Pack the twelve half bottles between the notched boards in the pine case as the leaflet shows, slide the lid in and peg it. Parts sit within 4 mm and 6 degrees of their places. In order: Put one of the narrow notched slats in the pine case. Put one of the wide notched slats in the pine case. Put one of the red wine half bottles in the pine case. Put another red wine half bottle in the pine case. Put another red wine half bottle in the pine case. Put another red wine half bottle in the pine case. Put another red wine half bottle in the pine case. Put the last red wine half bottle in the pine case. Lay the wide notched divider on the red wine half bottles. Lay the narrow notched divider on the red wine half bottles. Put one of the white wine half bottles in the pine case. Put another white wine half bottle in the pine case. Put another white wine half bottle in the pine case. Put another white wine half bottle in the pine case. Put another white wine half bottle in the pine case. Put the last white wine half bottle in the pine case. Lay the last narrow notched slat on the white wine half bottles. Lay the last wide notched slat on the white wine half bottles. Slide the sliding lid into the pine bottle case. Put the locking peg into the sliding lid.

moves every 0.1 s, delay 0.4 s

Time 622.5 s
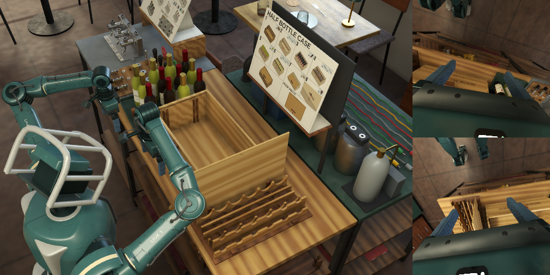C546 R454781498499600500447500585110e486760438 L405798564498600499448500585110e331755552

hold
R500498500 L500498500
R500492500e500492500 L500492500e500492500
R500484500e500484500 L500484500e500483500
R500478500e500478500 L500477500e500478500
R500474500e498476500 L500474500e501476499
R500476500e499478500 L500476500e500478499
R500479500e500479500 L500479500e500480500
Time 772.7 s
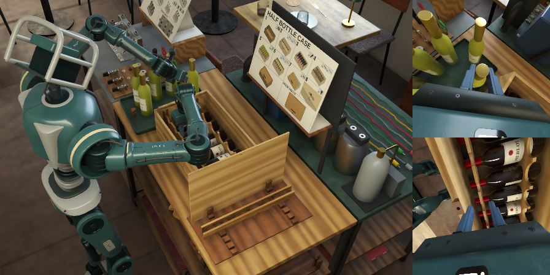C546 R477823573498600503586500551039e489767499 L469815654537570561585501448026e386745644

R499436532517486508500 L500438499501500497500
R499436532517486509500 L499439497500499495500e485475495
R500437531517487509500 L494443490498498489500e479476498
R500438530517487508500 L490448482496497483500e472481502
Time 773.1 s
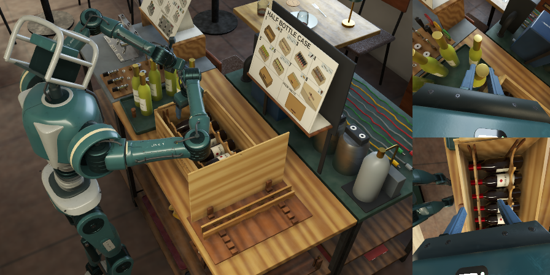C546 R477798586484596524575496565080e489761501 L469795654537570561585501448026e381735643

R499447526514489507500 L485458474493497478500e468488507
R498459521511491506500 L482466469489497475500e466494509
R499474514508495504500 L481470464486497474500e467498509
R500489507504498502500 L482473462485498474500e472501507
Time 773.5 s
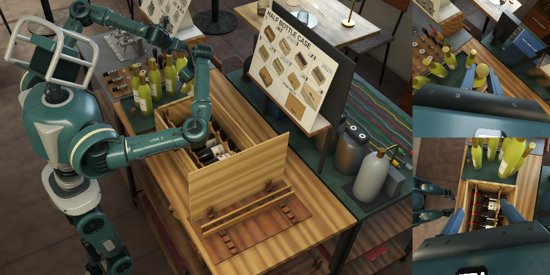C546 R477774598467586540563488577082e487756507 L468773651544567560586490449026e376727642

R501496502 L484476462486498475500
R500499500 L485479464486499477500
L488485472489500483500
L492489481492500488500
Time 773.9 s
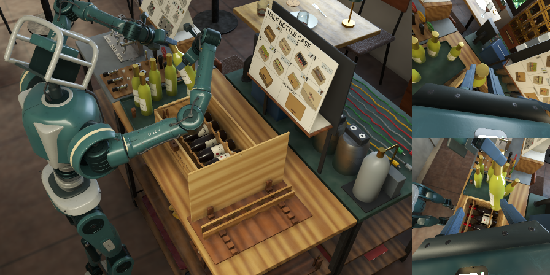C546 R477758607456576547555481581082e484751517 L459758635567555550574446460026e358724646

L497494491
hold
L500498500
L500497500499500497500
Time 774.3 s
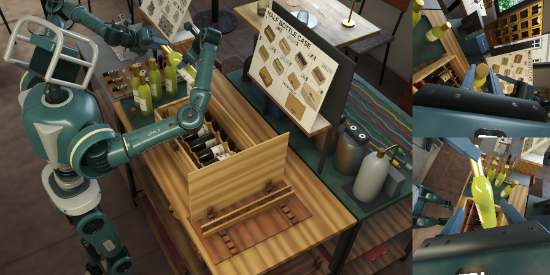C546 R477758607456576548555481581082e483751517 L454752623579545542559425470026e353725648

hold
hold
hold
R499499499
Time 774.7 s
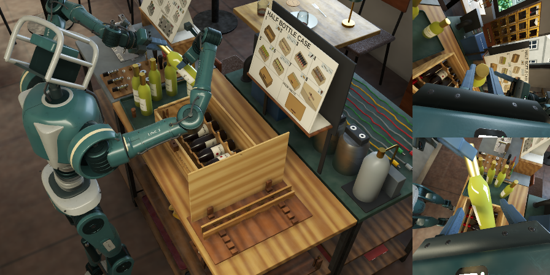C546 R477758607456576548555481581082e484751517 L454751622579544542558423472026e353725648

L499498499
hold
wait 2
Re500495497
Re500488493
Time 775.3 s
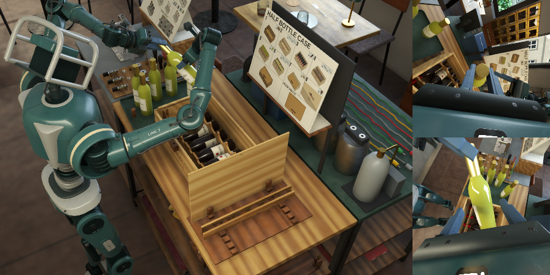C546 R477758606456576548555481581082e484751517 L454751622580544542557423472026e352725648

Re500484491
Re499483493
Re497481492
Re497483494
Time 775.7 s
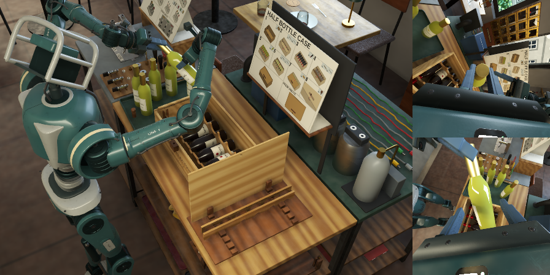C546 R477758607456576548555481581082e484748516 L454751622580544542557423472026e352725648

Re496483494
Re495482495
hold
hold
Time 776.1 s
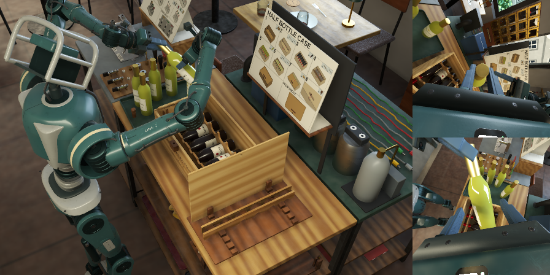C546 R477758606456576548555481581082e483742513 L454751622580544542557423472026e353725648

hold
R498504502
R495508504
R491514508
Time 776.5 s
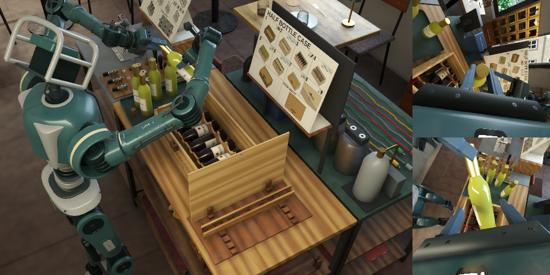C546 R477758606456576548555481581082e481736511 L454751622580544542557423472026e352725648

R489519511501500501500
R488521512
R490518510501500501500
R493511506
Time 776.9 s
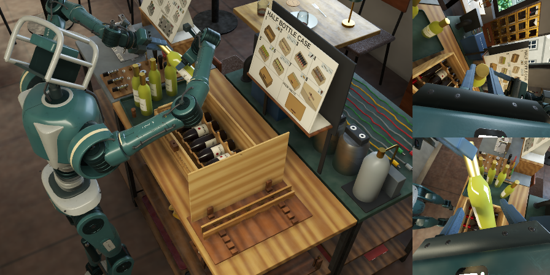C546 R475762608456576548555481581082e482738512 L454751622580544542557423472026e352725648

R496506503500500501465
R498502501
hold
hold
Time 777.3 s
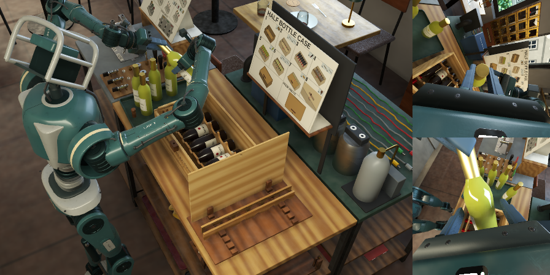C546 R471769613455575549555481581082e482741514 L454751622580544542557423472026e352725648

hold
hold
L500499500499500498515
L500499500499500498514
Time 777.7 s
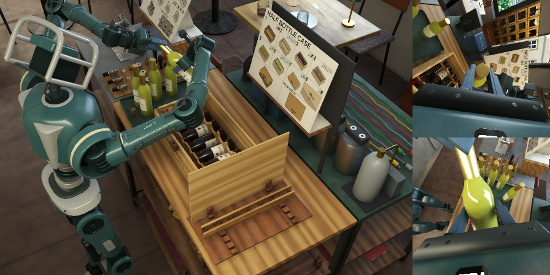C546 R471770613454574548555482581058e482742515 L454751622580544542557423472026e352725648

hold
hold
R500497499 L499501499
R503500498 L495499498
R506505497501500499500 L491498497500500500515
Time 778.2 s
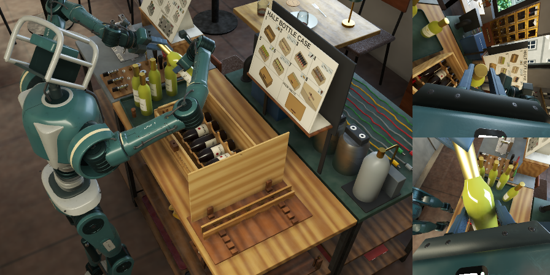C546 R471770613454575548555482581057e482742515 L454751622580543542556422472037e352726648

R509512496502497497500 L483501498502500503500
R511519496504494494500e504507495 L476507502505500508500
R510525499508489489500e504509495 L472522513509501514500
R506530503510484485500 L472538522511501520500
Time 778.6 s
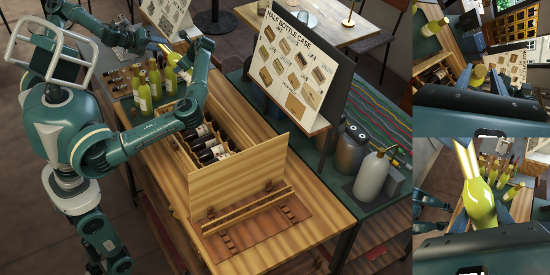C546 R471771613454574548555482581057e482742515 L453751621580543541556422473040e352726648

R502534507511481483500 L473549530512501523500e487510505
R500534508512480483500 L474553534512502524500e490511505
R499534508513480482500 L473555536512502524500
R499533509513480482500 L473555535512502524500
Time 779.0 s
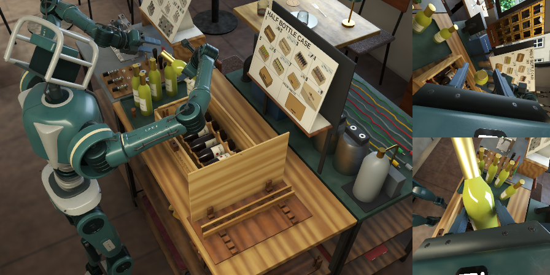C546 R475779612456575549545471584057e484746513 L444755623575548544564431466055e346726649

R499534509513480482500 L475555533511503523500
R499533508512481482500 L478552528509503520500
R498532507510484485500 L484542519507502514500
R497530505508488488500 L489529512505501509500e504516505
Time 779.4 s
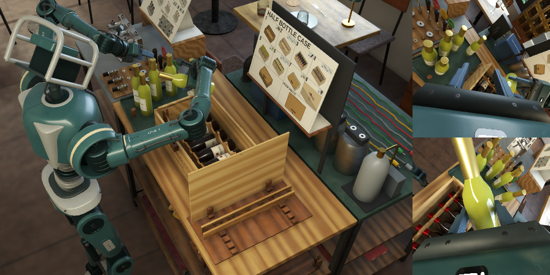C546 R476795616461577551509448585057e485754514 L432777638557563553582464455055e340732652

R499524502506493493500 L495515505
R499516500503497497500 L498506501501500501500
R500507500501499499500
hold
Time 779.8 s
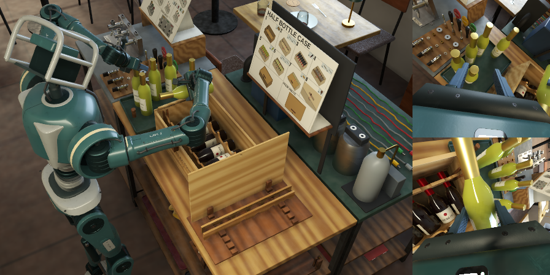C546 R476810621466577554471437572057e485764516 L423799650540569560585496448055e340740655

hold
hold
hold
hold
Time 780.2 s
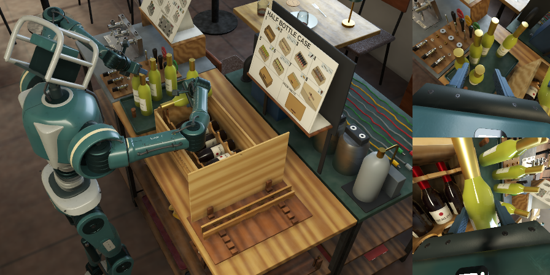C546 R475819622467577555462436566057e485769516 L422804651537569562585501448055e341743656

R501496499
hold
hold
hold
R500505500 L499501500
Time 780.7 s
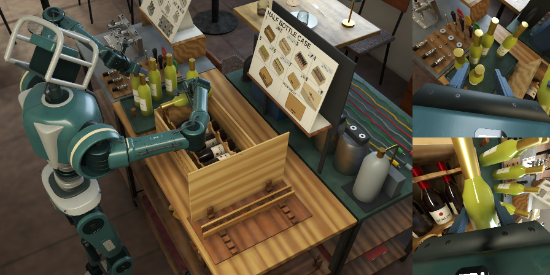C546 R475819622467577555462436567057e485769516 L422804651537569562585501448055e341743656

R500514500 L499504501
R499527500 L500508502
R499536501 L501511503
R499537500 L502514504e502511503
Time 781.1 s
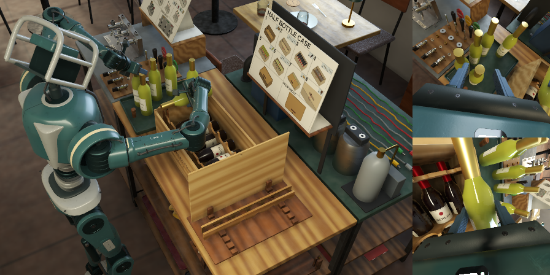C546 R475818622467577555462436567057e485769516 L422804651537569562585501448055e341743656

R500532500 L503516506e501516504
R501523500 L502516505e502513503
R499516501 L501514503
R499507501 L501510502
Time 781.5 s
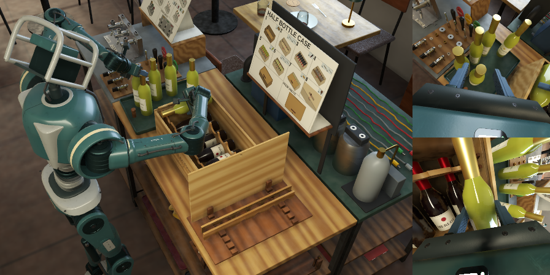C546 R475832622467577555462436567057e484775517 L422808652537569562585501448055e342744656

R501503500501500499514 L501506501500500500461
R501500499501500499507
R500500499500500500500
hold
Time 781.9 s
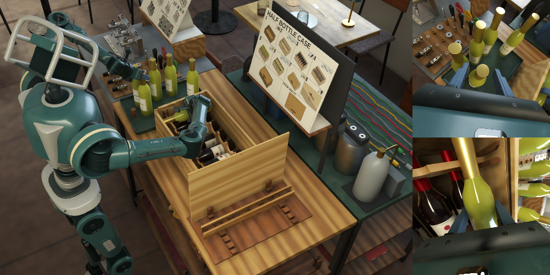C546 R475842622467577555462436567057e482782519 L423814655537569562585501448055e343750658

hold
hold
R500501499
R501498497 L500496500
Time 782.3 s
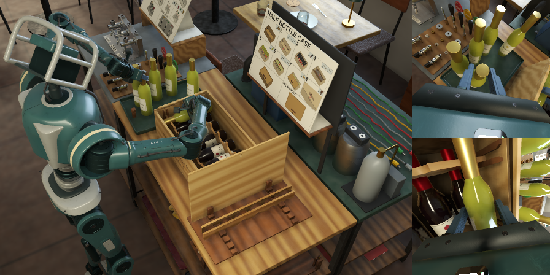C546 R475842622468577556461436566064e482782519 L423815655537569562585501448026e343750658

R503492494 L500490500
R505481490e507485490 L500476500
R505469488 L501462499
R504456490499501501500 L501449498
R502447494498502502518 L502443499
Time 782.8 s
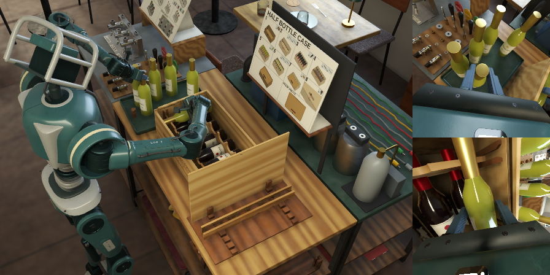C546 R475842622467576556462436566064e482782518 L423815655537570562585501448026e343750658

R501440495496507506500 L503440499500500497500
R500439493493512510500 L505442496500500495500e492481493
R500439492489517515500e500464498 L511448489498498489500e498482493
R500439491487520518500e498464500 L519455481495497483500e504486495
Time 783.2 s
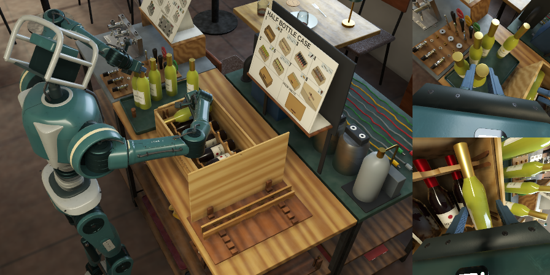C546 R477829618468577555462436567064e485774513 L423801654536570561585501448026e340745656

R500440490486522520500e496466499 L527462472491497478500e509489497
R500440489485523520500 L532467465488497475500e515490496
R500441489486523520500 L534470462487497474500e518492497
R499441490486522519500 L535470462487497474500e522491496
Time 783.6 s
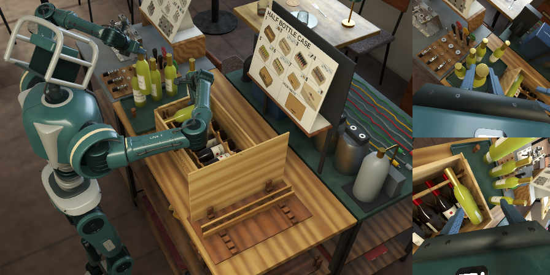C546 R478802615466578553484440578082e487759511 L426777652541569559586493449026e337737654

R498450492488518516500 L534473464487498475500e522492496
R498462495491514512500 L531475467487499477500
R500478497495509507500 L522479475490499482500
R500489498498504503500 L515484482493499487500
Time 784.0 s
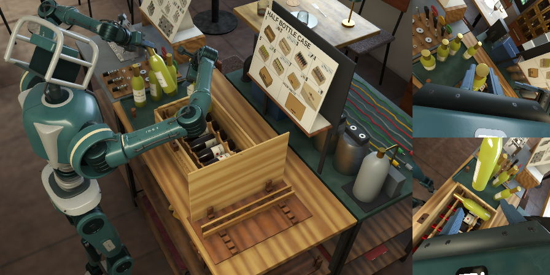C546 R478776610460577549529460587082e485745510 L439763638562560551579455457026e343733652

R499496499 L507492491496500493500
R499499500500500500500 L502496497
hold
hold
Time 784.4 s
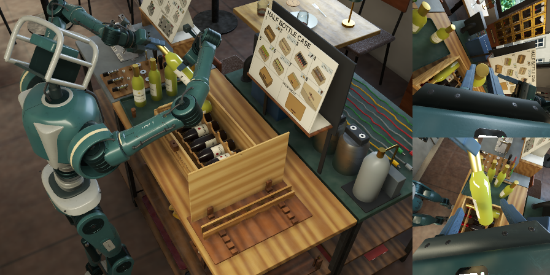C546 R477759607456576548553479582082e481736511 L452753624578546543560426470026e353730650

hold
hold
R500501500
R500502500
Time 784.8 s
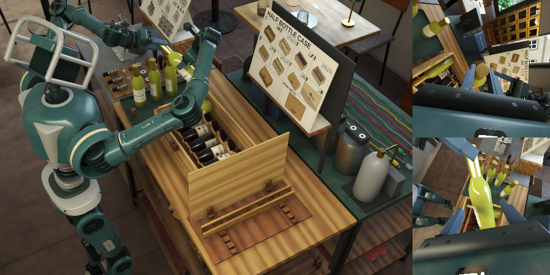C546 R477758607456576548555480581082e481736511 L454751622580544541557423472026e355729650

hold
hold
hold
R497503502500500501500
R495507504
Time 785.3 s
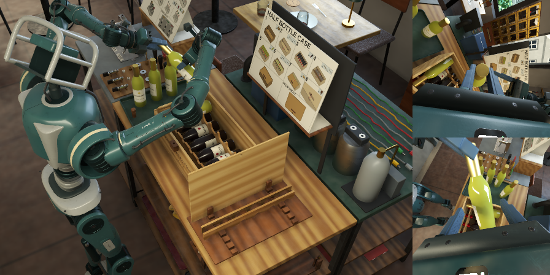C546 R477759607456576548554480582082e481736511 L454751622580544542557423472026e354729650

R492514508500501501500
R489519510500501502500
R488519510500501502500
R490517509
R494510506
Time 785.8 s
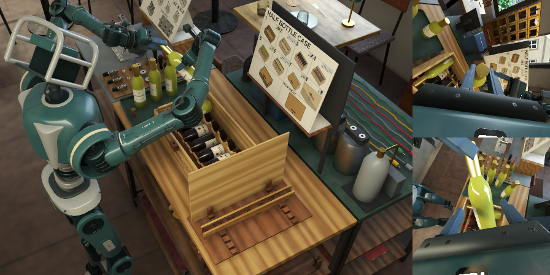C546 R476761608455576548555481581082e482737512 L454751622580544542557423472026e354729650

R497505503500500501465
hold
hold
hold
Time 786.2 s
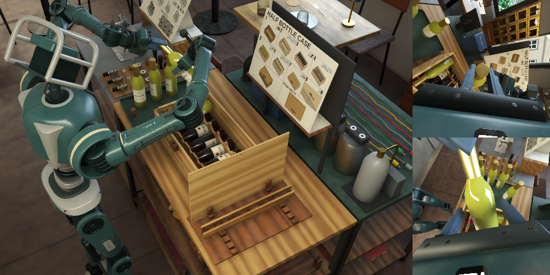C546 R471770613454575548556482581082e482741514 L454751622580544542557423472026e354730650

hold
hold
L500498500499499497514
hold
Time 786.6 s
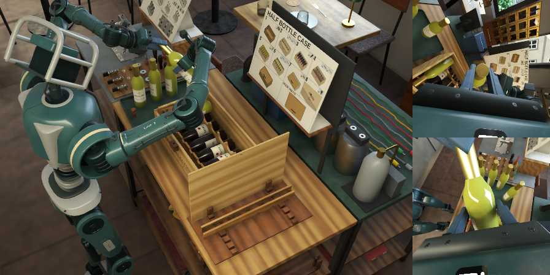C546 R471770613454574548556483581059e482742515 L454751622580544541557423472026e354730650

hold
hold
R500497499
R503500498 L495499498
